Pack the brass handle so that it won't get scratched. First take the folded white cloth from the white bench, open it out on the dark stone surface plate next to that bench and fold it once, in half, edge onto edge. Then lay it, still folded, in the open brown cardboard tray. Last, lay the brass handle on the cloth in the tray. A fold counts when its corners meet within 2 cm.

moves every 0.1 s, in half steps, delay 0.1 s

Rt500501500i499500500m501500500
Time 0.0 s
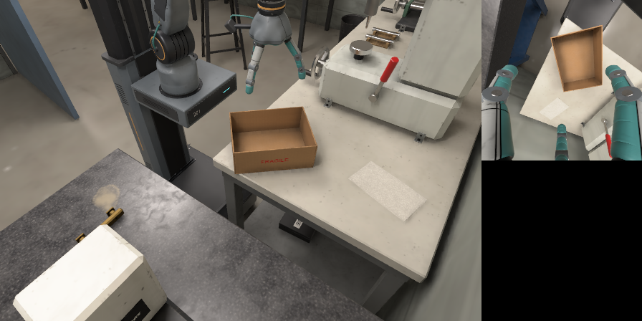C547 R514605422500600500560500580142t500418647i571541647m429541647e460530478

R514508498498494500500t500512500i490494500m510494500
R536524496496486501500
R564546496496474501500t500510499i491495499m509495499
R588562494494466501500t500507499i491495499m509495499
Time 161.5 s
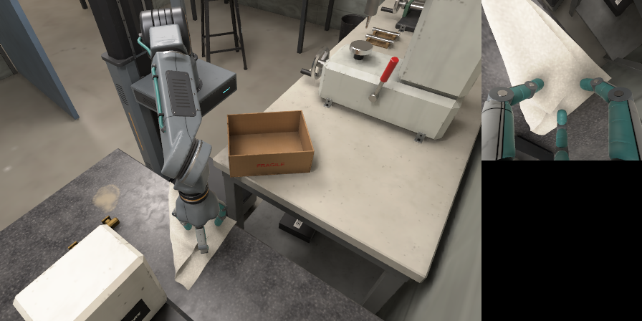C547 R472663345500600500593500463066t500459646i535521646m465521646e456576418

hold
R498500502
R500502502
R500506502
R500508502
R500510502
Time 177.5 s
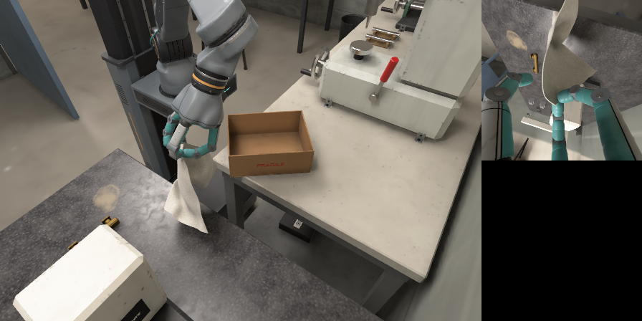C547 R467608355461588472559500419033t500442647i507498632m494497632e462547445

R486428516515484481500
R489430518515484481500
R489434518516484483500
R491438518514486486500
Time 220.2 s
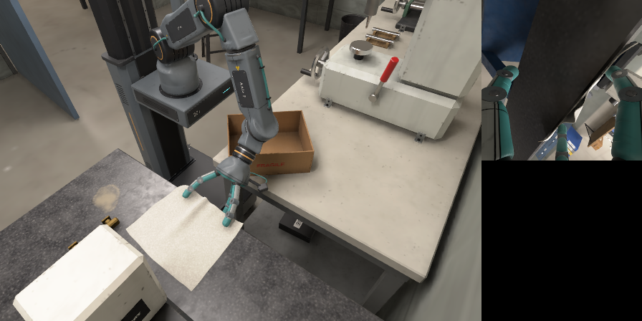C547 R476673368449557436464418456142t500420646i570541646m430541646e486568438

hold
Rm501497501
R498502500
hold
R500504500i498497502
hold
Ri498496502
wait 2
Rt500512500i489492500m511492501
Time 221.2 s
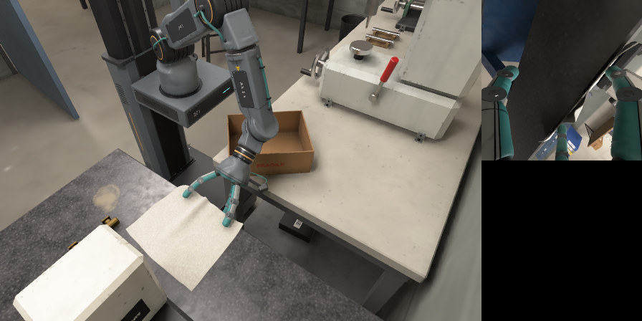C547 R476673368449556435465417456142t500420646i570541647m430541646e486568438

Ri490493500m511493500
R500500498t500510500i493494501m511493501
R501500496t500506500i504500501m497499501
R501500496t500505500
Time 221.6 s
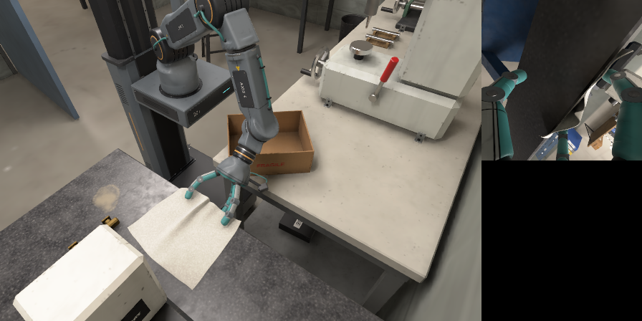C547 R476673368448556435465417456129t500432647i564540646m437539645e486568438

R501500494t500505500
R501498496t500505500
R501496496t500504500
R501496496
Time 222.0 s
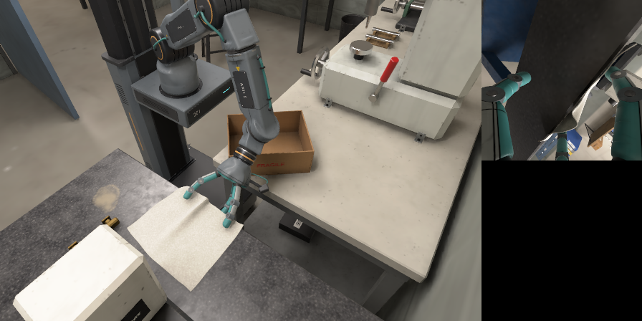C547 R476673367448557436464418456131t500439647i568541646m432540646e486568437

R501496496t500502500
R501496496
R503496495
R503496495
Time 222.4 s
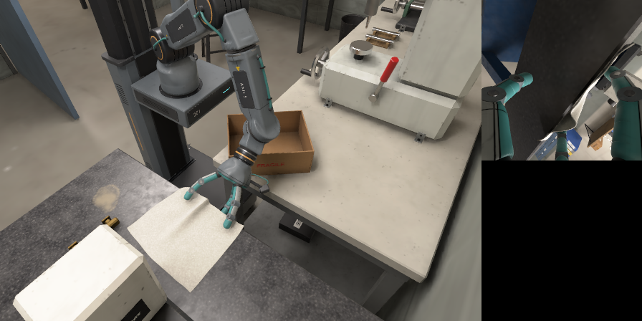C547 R477673366449557436464418456129t500441647i568540647m432539646e486568437

R501496496t500492501i496497502m505497502
R501496496t500502501i483490504m517490504
R501496496t500501500i492495500m508495500
R501496496t500504499i494496498m507496498
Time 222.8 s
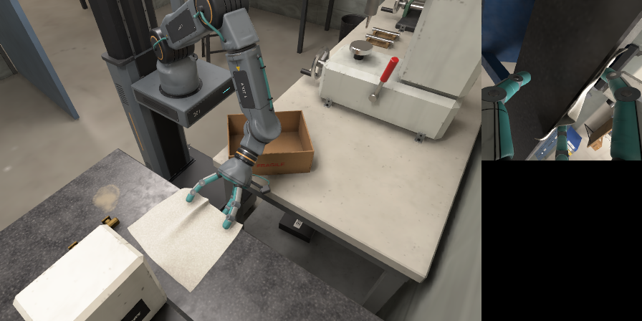C547 R477672365449557436464418456118t500440648i561537649m440536649e486568437

R501498496i496496498m505496498
Rt500501499i493494499m508494499
Rt500502500i491493500m504496500
Rt500505501i486491501m514490501
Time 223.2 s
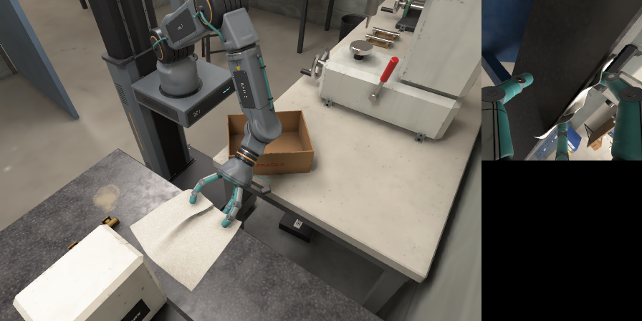C547 R477672365448557436464418456107t500442647i555533646m446533646e486568437

R500500500t500498500i497496500m504496500
Rt500498500i498496500m503496500
Rt500499499
Rt500502500i496495500m505494500
Rt500513500i482487499m519486499
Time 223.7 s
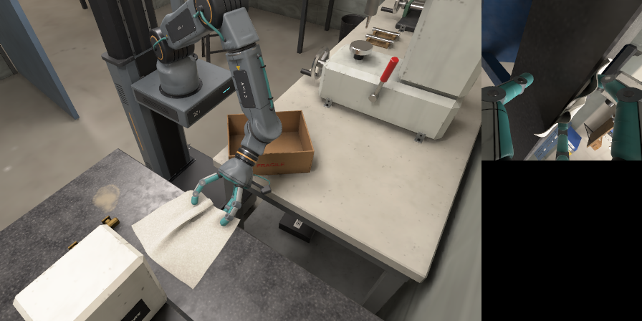C547 R478671365448557436464418456101t500442647i549531646m450531646e486568437

Rt500501500i500497500m500497500
R498506502t500491501i508501501m492501501
Rt500479502i521508502m479508502
R497506505t500475500i523509500m480508501
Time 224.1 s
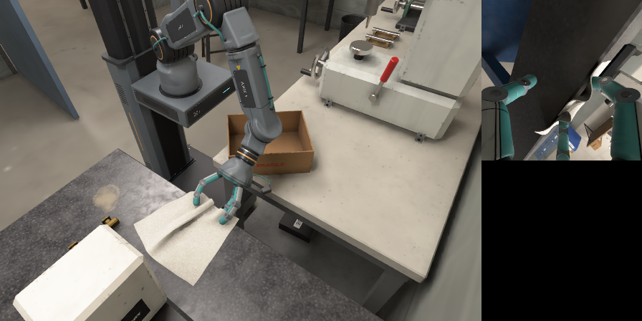C547 R478671365448556436465417456096t500444647i547531647m453531646e486568437

Rt500484499i519507498m481507498
R497502505t500490498m489505498
R499504504t500494498i503502499m495502499
R499506504t500497499
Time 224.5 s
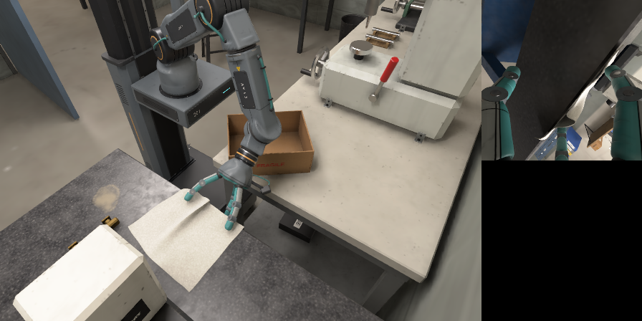C547 R477672365449557436464418456142t500420647i571541646m429541646e486569437

R499510504m501499501
R497510505t500501500
R497510505
R497510505i499498501
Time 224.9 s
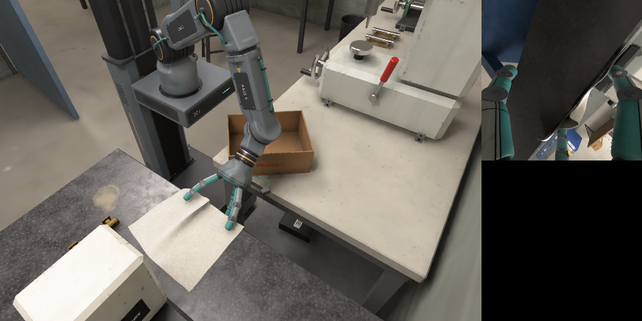C547 R477674366449557436464418456142t500418646i572543646m428543646e486569437

R497508505m502496501
R497506505i498495502
R497504505i497494503m501493501
R497506507i496493503m501492501
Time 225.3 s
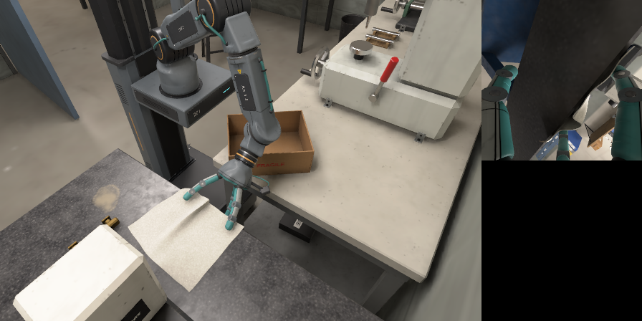C547 R477675366448556436465417456142t500418646i573545645m429546645e487570437

R497506507i495492503m501491502
R495506507i495491504m501490503
Ri494490504m501489503
Ri494489504m501488503
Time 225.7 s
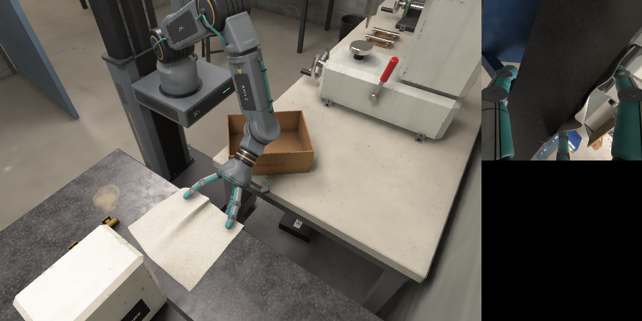C547 R477675367448556435465417456142t500418646i574546645m429546645e487570437

R496504503i493488504m501487503
Ri493487504m502486503
Ri493487504m502486503
Ri493487504m502486503
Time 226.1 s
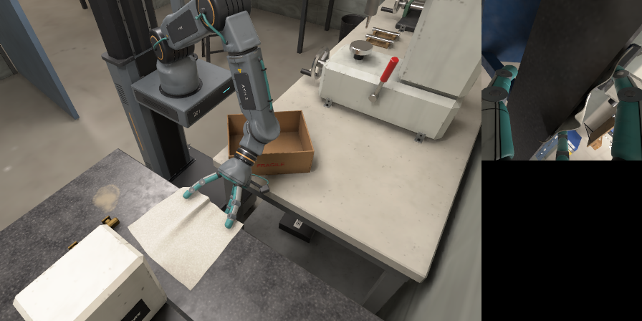C547 R477674367448556435465417456142t500418646i572544645m428544646e487570437

Ri493487504m503486503
Ri493486505m503485504
hold
R500488500t500512500i497494502m502494502
R498472502i498497501m501497501
R499450504507500495500t500510500i499498501
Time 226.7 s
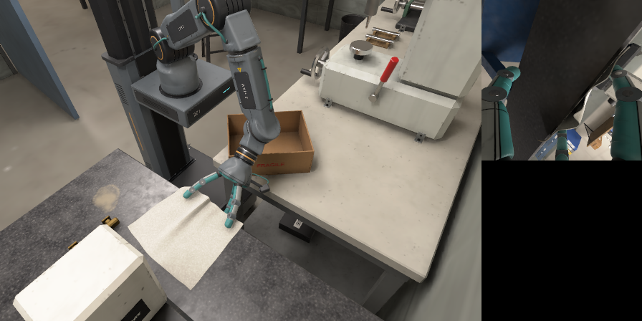C547 R477673368448556435465417456142t500425647i571541647m428541647e487569437

R496430503515496492500t500506500i500501500m501501500
R494424499524494488500t500506500
R491428493532490485500
R490436489538488482500t500503500
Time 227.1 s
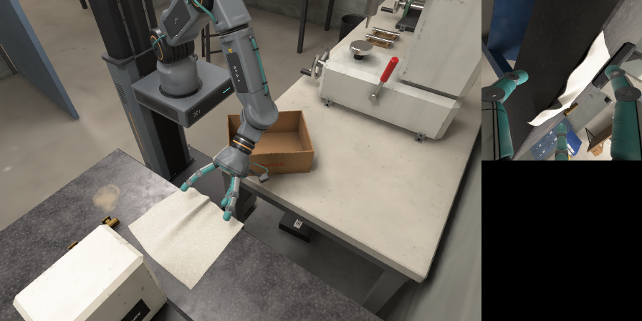C547 R476663368452564440463423448136t500435647i570541647m430541647e481560442

R488440488539486480500t500502500
R490444485539484480500t500503500
R487450484540480482500
R487458480540476484500t500502500
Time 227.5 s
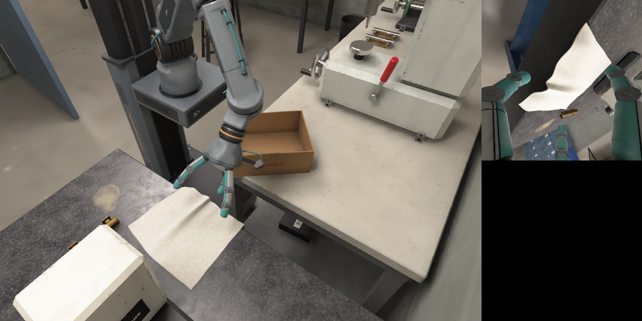C547 R475655366464580452460441430134t500438647i570541647m430541647e471550445

R487466480538472484500t500497501i491495503m509495503
R484474478536470486500t500494500i497498500m504498500
R484482478532466487500t500502500i492495499m508495499
R482490477531462489500i494496498m506496498
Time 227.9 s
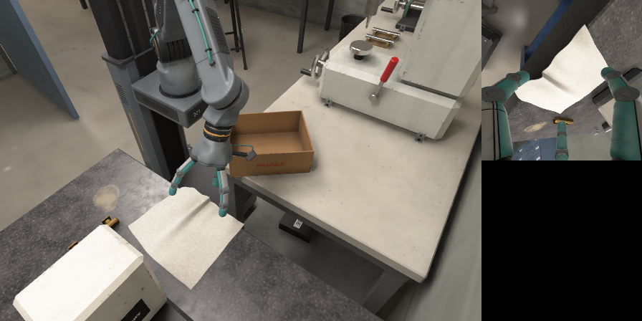C547 R473650363477591466468460414127t500435647i565538648m435538648e463548445

R482498475529460489500i492496499m507496499
R480504475527458492500i491495499m509495499
R480506475525458492500t500502501i488493502m512493502
R480508475523458492500t500496500i497498500m503498500
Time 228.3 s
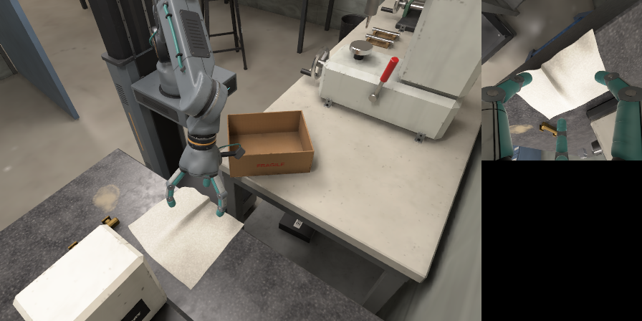C547 R470649359488597478487477404108t500440647i554532647m446531647e457550440

R480508475523458492500t500498500i500499500m501500500
R480510475523460492500t500498499i500500499m500500499
R480512477521460493500t500511500i484491499m515491499
R480516477519462493500t500501500i500500499m500500499
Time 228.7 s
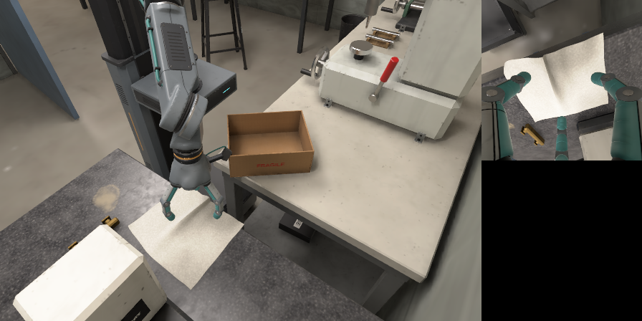C547 R467651355496599489509490401103t500439647i550529647m450529647e454556433

R482522478517464495500t500499500m496502500
R485530480515468496500i508505500
R487540484512472496500m496502500
R488546486506476497500i502501500
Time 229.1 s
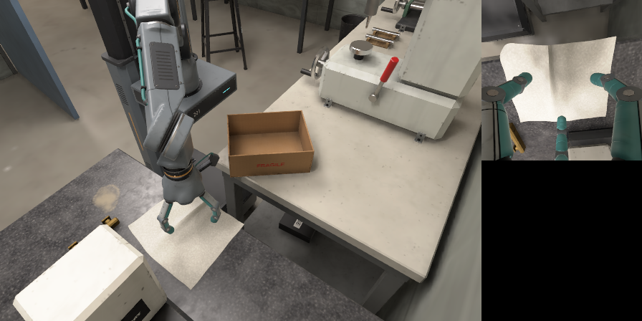C547 R465655352500600499528499404102t500440647i551529647m449529647e451563426

R490550489502482500500
R495542493500486500500
R497526496
hold
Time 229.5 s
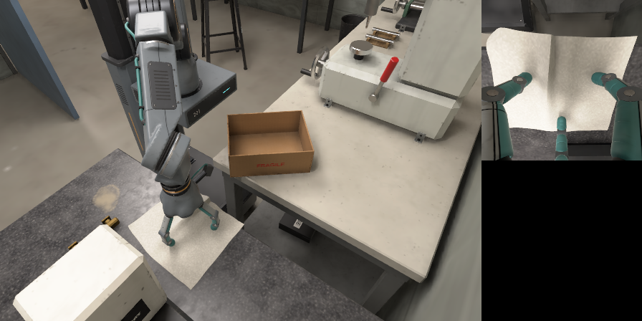C547 R463663350501600501538501408104t500440647i552530647m448530647e451569421

hold
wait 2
R500504502
R500508502m499501500
R502510502
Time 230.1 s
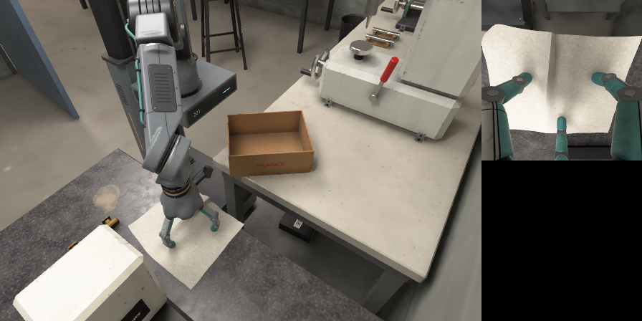C547 R463664350501600501539500408104t500440647i552530647m448530647e451570421

R500498500
R498496502502500500500
hold
hold
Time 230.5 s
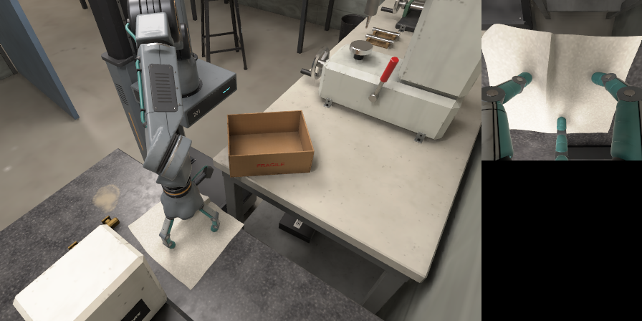C547 R463664350500600500539500408104t500440647i552530647m448530647e451570421

R500498500
hold
R500500500
R500502502m501500500
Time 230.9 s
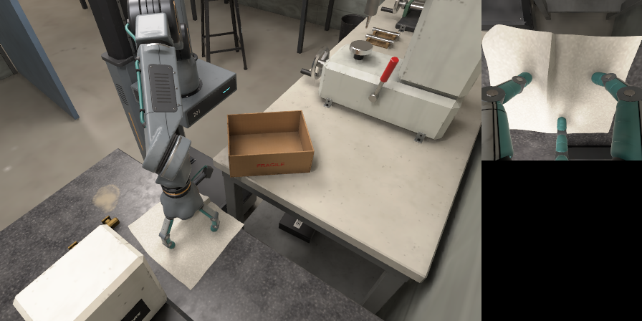C547 R463664350501600501539501408105t500440647i552530647m447530647e451570421

R500504502
R500506502m501499500
hold
hold
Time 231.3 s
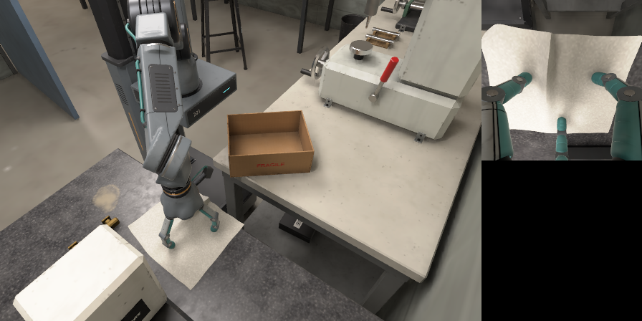C547 R463664350500600500539500408104t500440647i552530646m448530646e451570421

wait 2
Rt500488499i510506500m491506500
Rt500485499i513508500m488508500
R500506502t500486499i513508499m487508500
Rt500497500i508505499m490505500
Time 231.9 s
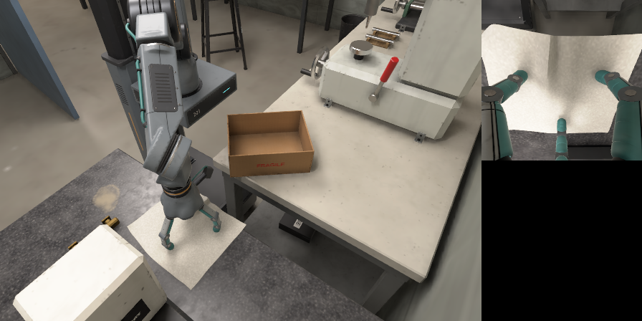C547 R463664350500600500539500408122t500430646i560534647m442534647e451570421

Ri505503499m494503499
Rt500503500
Rt500503500i500500499m499500499
R500506502t500506501i497498501m502499501
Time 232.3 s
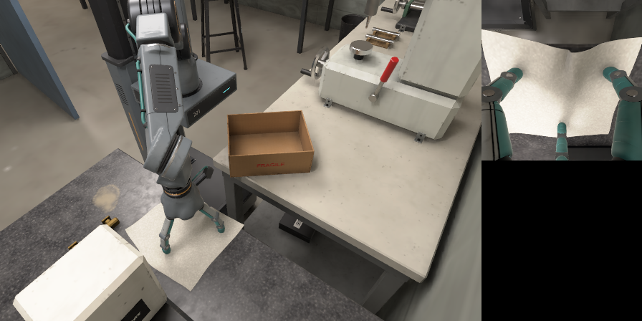C547 R463664350500600500539500408136t500426646i567539646m434539646e451570421

Rt500510502i490494503m510494503
Rt500515502i483490504m517490504
Rt500516502i480488504m521488504
R500508502t500511501i485491503m517490503
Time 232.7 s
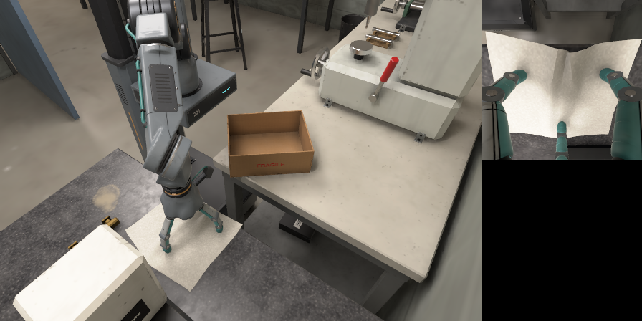C547 R463664350500600500539500408122t500434647i560535648m438536647e451570421

R498508502t500503500i493495501m509495501
Rt500498500i499499500m502499500
R499508504t500497499i501501499m500500499
Ri501501499m499500499
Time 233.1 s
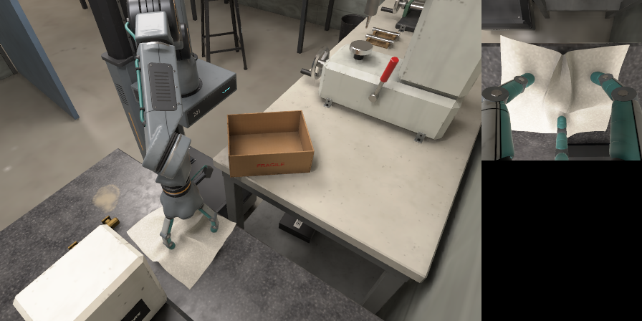C547 R463664350501600499539499408102t500443648i552530649m448531649e451570421

Rt500500499i501501498m499500499
Rt500491499i506503498m495502498
Rt500486499i512506497m489506498
Ri513507498m488506499
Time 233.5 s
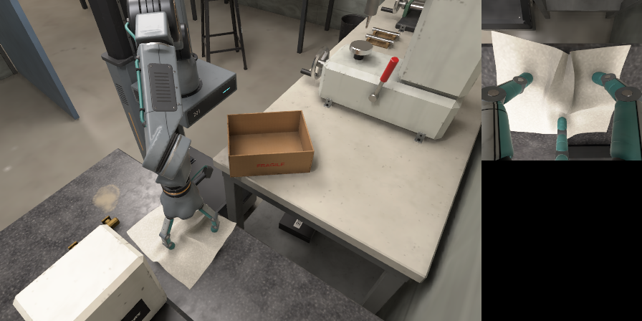C547 R463664350501600500539499408107t500440647i554531648m446532647e451570421

Ri510505498m490505499
Ri502501500m494503499
Rt500499500i498499501m497501499
Rt500499500i497498501
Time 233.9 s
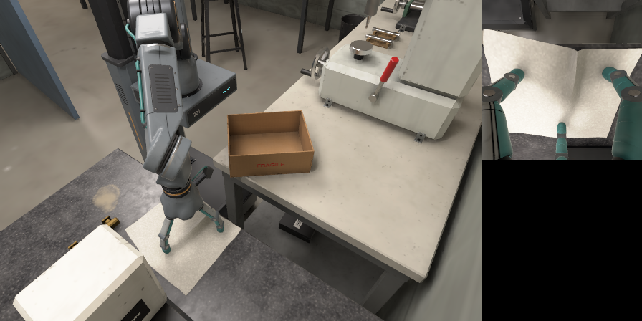C547 R463664350500600500539500408133t500428646i566538645m434538646e451570421

Ri497498501m500499500
R500502502m501499501
R500504502i497499501m502499501
R500508502i497499501m503498501
Rm504498501
Ri497498501
Ri496498501m505498501
Rm506498501
hold
Rt500501501i496499501m506497502
hold
Ri496499501m506497502
R500510502500496500500t500501500
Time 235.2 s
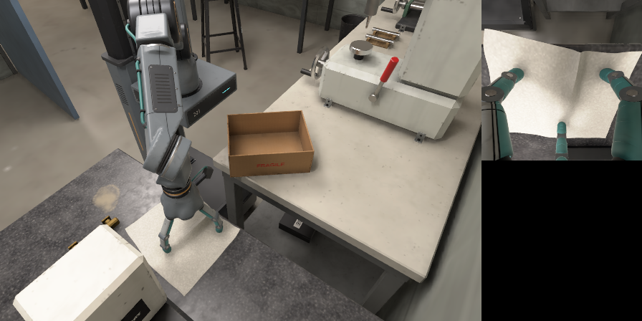C547 R463664350501600500539500408130t500427647i563536646m436537646e451570421

R500510502500492500500i496498501m506497502
R500508502500486500500
R500508502502480500500
R501510504502476500500t500502500
